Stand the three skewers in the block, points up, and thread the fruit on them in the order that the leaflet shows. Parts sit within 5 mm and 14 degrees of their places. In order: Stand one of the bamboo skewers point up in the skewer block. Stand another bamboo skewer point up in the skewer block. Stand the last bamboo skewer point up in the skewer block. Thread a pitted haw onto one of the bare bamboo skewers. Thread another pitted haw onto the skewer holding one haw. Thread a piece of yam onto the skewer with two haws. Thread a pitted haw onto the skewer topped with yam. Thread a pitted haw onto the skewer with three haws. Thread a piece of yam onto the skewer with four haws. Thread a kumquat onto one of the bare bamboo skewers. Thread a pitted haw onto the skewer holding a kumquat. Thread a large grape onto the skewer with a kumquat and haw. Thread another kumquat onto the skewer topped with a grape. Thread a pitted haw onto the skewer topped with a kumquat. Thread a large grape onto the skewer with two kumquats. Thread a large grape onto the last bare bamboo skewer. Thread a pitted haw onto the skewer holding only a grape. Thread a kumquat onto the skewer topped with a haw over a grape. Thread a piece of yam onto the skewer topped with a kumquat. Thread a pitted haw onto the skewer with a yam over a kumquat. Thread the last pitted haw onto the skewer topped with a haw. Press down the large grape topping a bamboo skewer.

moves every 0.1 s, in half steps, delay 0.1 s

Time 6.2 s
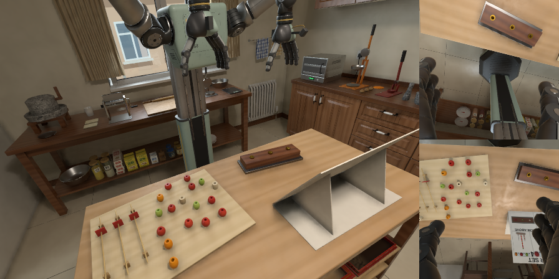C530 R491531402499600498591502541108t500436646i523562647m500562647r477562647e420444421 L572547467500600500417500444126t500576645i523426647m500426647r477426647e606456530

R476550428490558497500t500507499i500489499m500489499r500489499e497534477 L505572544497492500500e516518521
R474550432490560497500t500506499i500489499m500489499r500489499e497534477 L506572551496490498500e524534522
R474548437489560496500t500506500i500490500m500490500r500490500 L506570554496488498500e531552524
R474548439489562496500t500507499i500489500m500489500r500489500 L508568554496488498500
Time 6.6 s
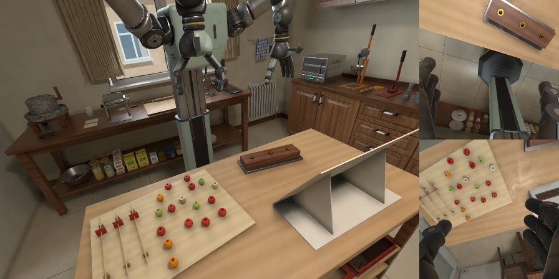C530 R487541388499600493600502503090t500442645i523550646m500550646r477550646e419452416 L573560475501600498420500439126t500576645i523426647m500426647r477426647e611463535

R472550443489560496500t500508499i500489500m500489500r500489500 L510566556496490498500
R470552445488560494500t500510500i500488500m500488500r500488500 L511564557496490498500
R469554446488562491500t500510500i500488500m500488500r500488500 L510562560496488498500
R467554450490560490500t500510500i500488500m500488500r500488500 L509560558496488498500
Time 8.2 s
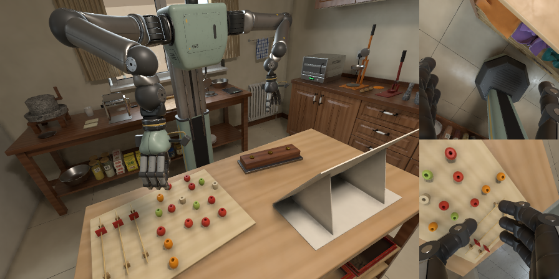C530 R453593351496595469478469408028t500475644i523521646m500521646r477521646e398494409 L585613527507599490444495417126t500576645i523426647m500426647r477426647e610503594

R479526499494522492500e480532507 L506522528499494498500
R482528499494522492500e481540512 L505520526499496498500
R483526500496522491500e476558515 L507520525497496500500
R478524504497522492500e473570521 L506520528497496500500
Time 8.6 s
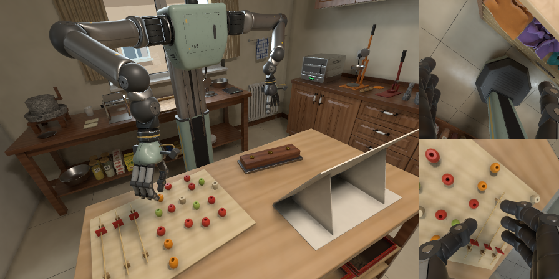C530 R449599350497594466459468415030t500475645i523523646m500523646r477523646e393504412 L587618532509599489447495415126t500576645i523426647m500426647r477426647e606503599

R475522507497520492500e474572525 L505520526499496498500e494494509
R478522504496520491500e476568528 L505520524499496498500e498494504
R480522503494520492500e479564529 L507520522498496501500
R481522505495520494500e485564529 L509520521497496500500
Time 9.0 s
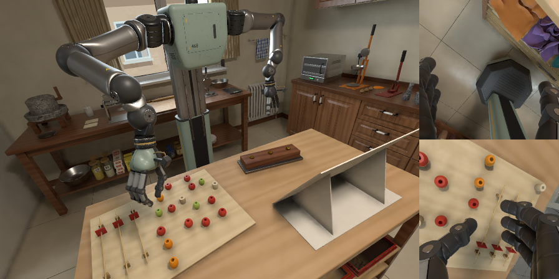C530 R445605350497593464444468423030t500475645i523523646m500523646r477523646e388518417 L588623538509599488450494414126t500576645i523426647m500426647r477426647e605502602

R478526507496522491500e484566535 L508522524499496498500
R470532510494524489500e480566543 L507526530500496500500
R464536512494526489500e478562547 L510528530497496500500
R462538513494528489500e479556549 L510530533497496500500e502496496
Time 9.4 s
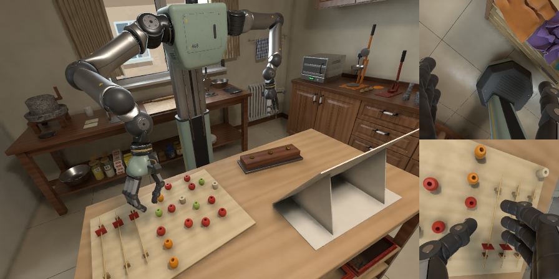C530 R438612352497592461428471437030t500475645i523523646m500523646r477523646e383532426 L591629544510599487453493412126t500576645i523426647m500426647r477426647e604502603

R459542519494526489500e475540547 L511532534
R451550525496522491500e465520547 L515536536500498500500
R455544524495514494500e467510540 L515532529
R469528519498506497500e479512531 L509522518
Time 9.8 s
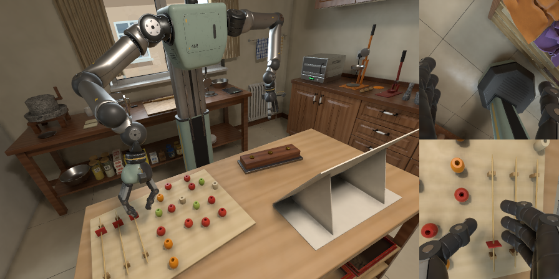C530 R429621356496591459418474449030t500475645i523523646m500523646r477523646e377537436 L594635550510599487454493411126t500576645i523426647m500426647r477426647e605502602

R484514512499502498500e490512520 L503512510
R495504506
hold
hold
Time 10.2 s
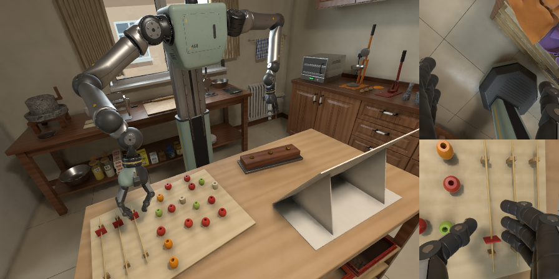C530 R426624358497591459417474451030t500475645i523523646m500523646r477523646e376539438 L594638552510599487454493411126t500576645i523426647m500426647r477426647e605503601

hold
hold
L500498503
R498496504
L500498503
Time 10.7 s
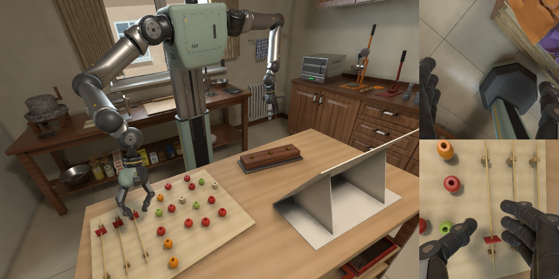C530 R426624358496591458417474451030t500475645i523523646m500523646r477523646e375538439 L594638552510599487454493411126t500576645i523426647m500426647r477426647e605503602

hold
hold
R498500501t500501500
R494504499503502500500
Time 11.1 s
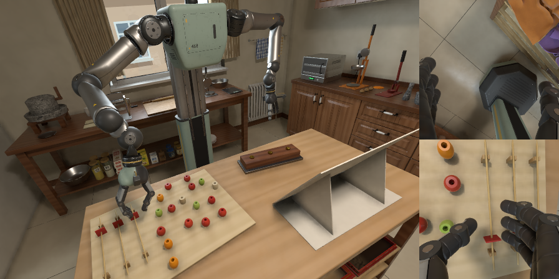C530 R426624358496591459417474451030t500475645i523523646m500523646r477523646e375538439 L594638552510599487454493411126t500576645i523426647m500426647r477426647e605502602

R489508496505502504500t500504499i500498500m500498500r500498500e518522497
R487512492513504508500t500502500i500499500m500499500r500499500e537538492
R484516492518506511500e555546483
R487520492522508513500t500503500i500499500m500499500r500499500e568542474
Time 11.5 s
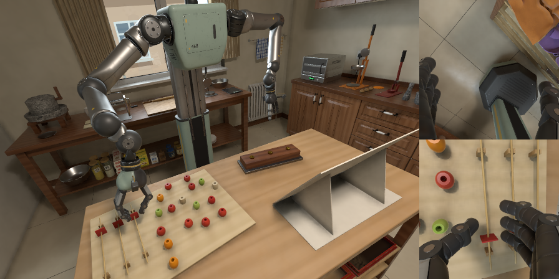C530 R424627356491594467416475451027t500478645i523522646m500522646r477522646e382545437 L594637552510599487454493411126t500576645i523426647m500426647r477426647e605502602

R492526496524508515500t500500501i500501500m500501500r500501500e573532464 L498500501
R495526496522506513500t500503499i500498500m500498500r500498500
R496524498520504513500t500499500i500499500m500499500r500499500
R498526501514504509500i500498500m500498500r500498500
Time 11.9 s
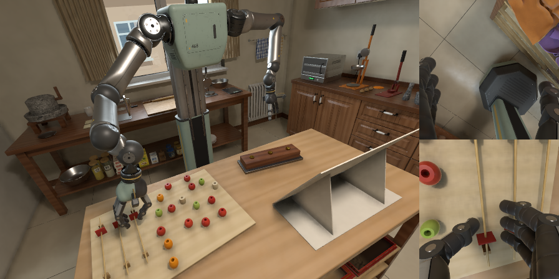C530 R422633355480597485417475451024t500479645i523521646m500521646r477521646e397549429 L594638552510599487454493411126t500576645i523426647m500426647r477426647e605502602

R498530501506502505500t500501500
R497530502502502503500t500504500i500496500m500496500r500496500
R498524501t500502500i500499500m500499500r500499500
Rt500503499i500499500m500499500r500499500
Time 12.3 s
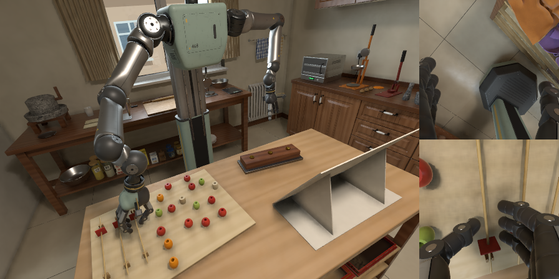C530 R422640356478597488417475451020t500481645i523519646m500519646r477519646e401551428 L594638552510599487454493411126t500576645i523426647m500426647r477426647e605502602

R498502501t500501500i500498500m500498500r500498500
Rt500502500i500499500m500499500r500499500
Rt500502500i500499500m500499500r500499500
Rt500501500i500498500m500498500r500498500
R500498503t500502500
R501496504t500500501i500499500m500499500r500499500
